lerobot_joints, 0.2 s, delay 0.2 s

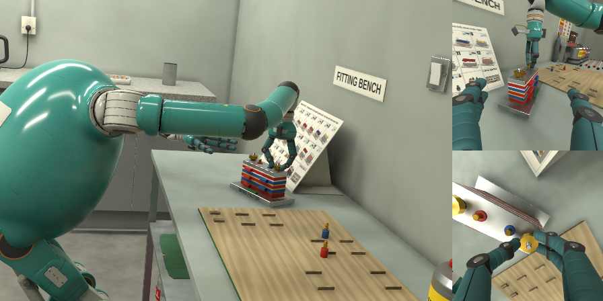R joints 106 52 -57 67 83 -101 92, 637 -204 126, 0 0 -100, 58 -81 0, 19, tips 0 -19 144, 12 17 146, -12 19 146. L joints 72 65 -59 111 15 4 144, 556 10 129, 42 -90 -9, -91 -42 0, 126, tips 0 75 145, 12 -74 147, -12 -74 147. Torso joints 370. Base. Camera -487 -1551 583, 55 80 -24, 84 -54 11
{"right_j1.pos": 105.8, "right_j2.pos": 51.5, "right_j3.pos": -56.7, "right_j4.pos": 67.3, "right_j5.pos": 82.9, "right_j6.pos": -101.4, "right_j7.pos": 92.4, "right_grip.pos": 15, "right_thumb_x.pos": 0.0, "right_thumb_y.pos": -18.7, "right_thumb_z.pos": 144.4, "right_index_x.pos": 11.5, "right_index_y.pos": 16.8, "right_index_z.pos": 145.7, "right_middle_x.pos": -11.5, "right_middle_y.pos": 18.8, "right_middle_z.pos": 146.1, "left_j1.pos": 72.4, "left_j2.pos": 64.7, "left_j3.pos": -58.9, "left_j4.pos": 110.8, "left_j5.pos": 14.9, "left_j6.pos": 4.3, "left_j7.pos": 143.9, "left_grip.pos": 100, "left_thumb_x.pos": 0.0, "left_thumb_y.pos": 75.1, "left_thumb_z.pos": 145.5, "left_index_x.pos": 11.5, "left_index_y.pos": -74.1, "left_index_z.pos": 146.5, "left_middle_x.pos": -11.5, "left_middle_y.pos": -74.1, "left_middle_z.pos": 146.5, "t1.pos": 369.7, "forward.pos": 0.0, "left.pos": 0.0, "turn_left.pos": 0.0}

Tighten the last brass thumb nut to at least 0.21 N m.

{"right_j1.pos": 105.6, "right_j2.pos": 51.5, "right_j3.pos": -56.3, "right_j4.pos": 67.2, "right_j5.pos": 82.9, "right_j6.pos": -101.8, "right_j7.pos": 96.6, "right_grip.pos": 3, "right_thumb_x.pos": 0.0, "right_thumb_y.pos": 2.5, "right_thumb_z.pos": 134.9, "right_index_x.pos": 11.5, "right_index_y.pos": 2.0, "right_index_z.pos": 139.8, "right_middle_x.pos": -11.5, "right_middle_y.pos": -0.2, "right_middle_z.pos": 138.1, "left_j1.pos": 72.4, "left_j2.pos": 64.7, "left_j3.pos": -58.9, "left_j4.pos": 110.9, "left_j5.pos": 14.9, "left_j6.pos": 4.2, "left_j7.pos": 143.9, "left_grip.pos": 100, "left_thumb_x.pos": 0.0, "left_thumb_y.pos": 75.1, "left_thumb_z.pos": 145.4, "left_index_x.pos": 11.5, "left_index_y.pos": -74.1, "left_index_z.pos": 146.5, "left_middle_x.pos": -11.5, "left_middle_y.pos": -74.1, "left_middle_z.pos": 146.5, "t1.pos": 369.7, "forward.pos": -0.1, "left.pos": -0.1, "turn_left.pos": 0.0}
